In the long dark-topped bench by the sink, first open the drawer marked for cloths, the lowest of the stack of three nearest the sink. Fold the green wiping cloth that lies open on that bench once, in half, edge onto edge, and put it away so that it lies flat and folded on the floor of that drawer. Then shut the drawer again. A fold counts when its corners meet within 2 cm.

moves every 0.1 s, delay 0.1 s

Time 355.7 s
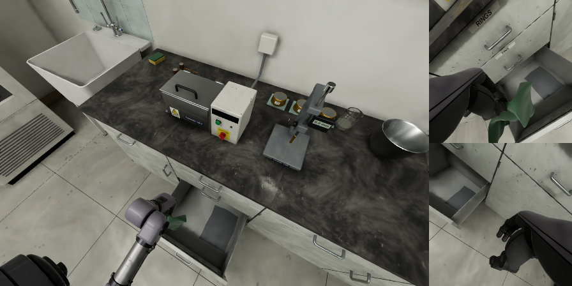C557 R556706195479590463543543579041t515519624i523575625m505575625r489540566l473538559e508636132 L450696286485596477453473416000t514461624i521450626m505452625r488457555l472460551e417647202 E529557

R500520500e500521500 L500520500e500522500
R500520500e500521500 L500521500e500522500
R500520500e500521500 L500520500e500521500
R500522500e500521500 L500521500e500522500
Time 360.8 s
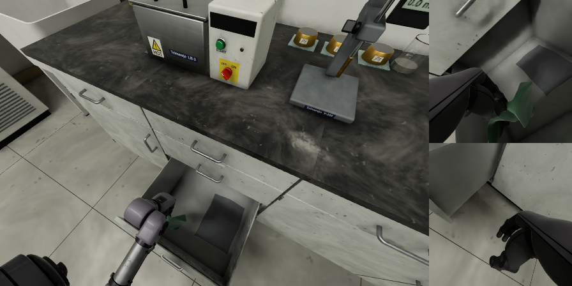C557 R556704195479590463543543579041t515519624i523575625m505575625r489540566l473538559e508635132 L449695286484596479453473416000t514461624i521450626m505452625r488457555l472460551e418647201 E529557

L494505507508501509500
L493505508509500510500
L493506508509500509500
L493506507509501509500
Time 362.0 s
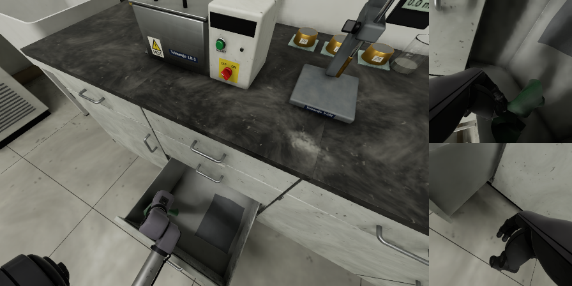C557 R556704195479590463543543579041t515519624i523575625m505575625r489540566l473538559e508635132 L440700296452587509459486410000t514461624i521450626m505452625r488457555l472460551e430646194 E529557

hold
hold
hold
hold
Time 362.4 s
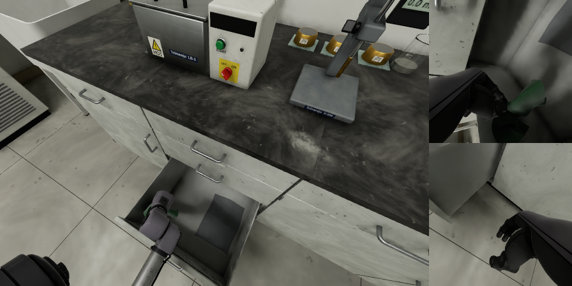C557 R556704195479590463543543579041t515519624i523575625m505575625r489540566l473538559e508635132 L440700296451587509459487410000t514461624i521450626m505452625r488457555l472460551e430646194 E529557

hold
hold
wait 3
L501505497496500497500
L503510494493499494500
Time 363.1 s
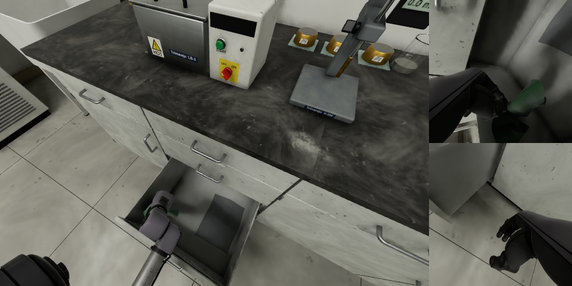C557 R556704195479590463543543579041t515519624i523575625m505575625r489540566l473538559e508635132 L440700296452587509459487410000t514461624i521450626m505452625r488457555l472460551e430646194 E529557

L504512492491498493500
L504514491491498492500
L505515491491499492500
L504517490490499492500
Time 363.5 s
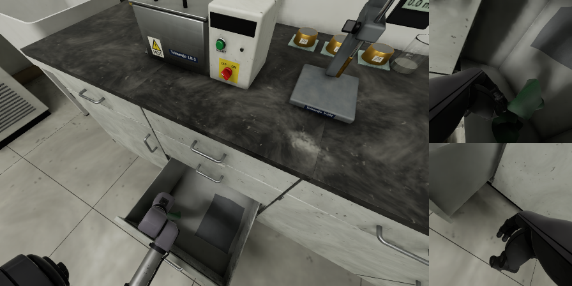C557 R556704195479590463543543579041t515519624i523575625m505575625r489540566l473538559e508635132 L442706292460592498460481411000t514461624i521450626m505452625r488457555l472460551e427646196 E529557

L503520490490499492500
L502523490491499492500
L501523491492499492500
L501521491493499493500
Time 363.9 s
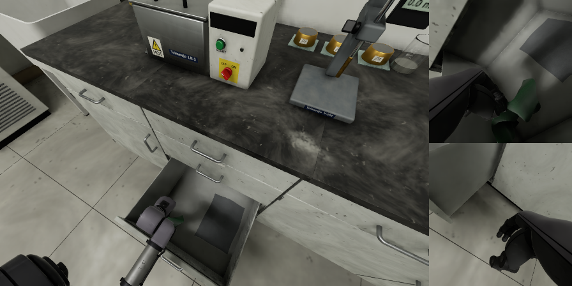C557 R556704195479590463543543579041t515519624i523575625m505575625r489540566l473538559e508635132 L444714288471594485458473413000t514461624i521450626m505452625r488457555l472460551e422647200 E529557

L501513495496499496500
hold
L501500500
hold
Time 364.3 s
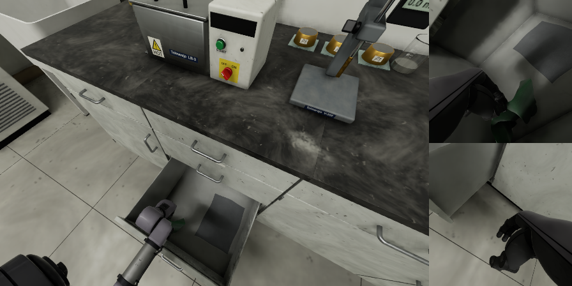C557 R556704195479590463543543579041t515519624i523575625m505575625r489540566l473538559e508635132 L444720285477595478457470415000t514461624i521450626m505452625r488457555l472460551e418647202 E529557

hold
hold
hold
hold
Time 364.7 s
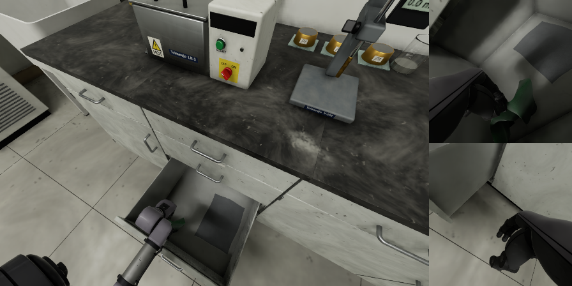C557 R556704195479590463543543579041t515519624i523575625m505575625r489540566l473538559e508635132 L444720285477595478457470415000t514461624i521450625m505452625r488457555l472460551e418647202 E529557

hold
hold
hold
hold
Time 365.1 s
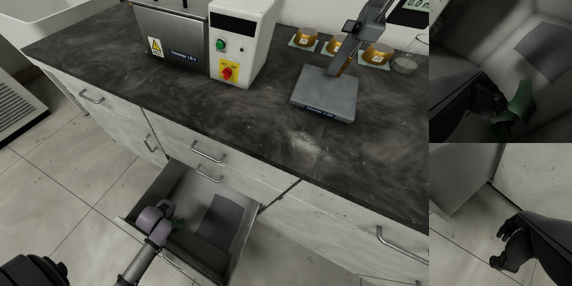C557 R556704195479590463543543579041t515519624i523575625m505575625r489540566l473538559e508635132 L444720285477595479457470415000t514461624i521450625m505452625r488457555l472460551e418647202 E529557

hold
hold
hold
hold
L500511501
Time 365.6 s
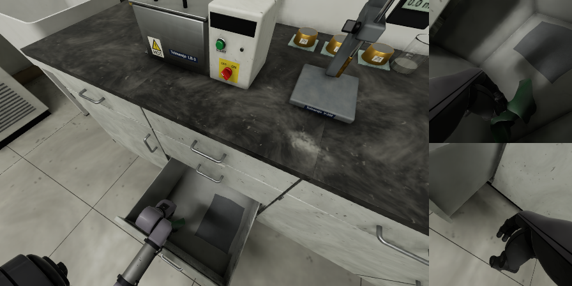C557 R556704195479590463543543579041t515519624i523575625m505575625r489540566l473538559e508635132 L444720285477595479457470415000t514461624i521450625m505452625r488457555l472460551e418647202 E529557

L501522502500500499500
L503525505
L505523509500500499500
L507519512500500499500
